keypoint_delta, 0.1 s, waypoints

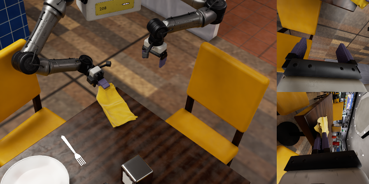R -89 1320 1327, 69 22 -69, 16 -97 -15, 2. L 138 1132 1334, 0 100 0, -78 0 63, 88. Base. Camera 2103, 4 71 70, 100 -6 0

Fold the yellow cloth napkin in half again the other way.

R509459484493538517494549512 L499499500 B500500500
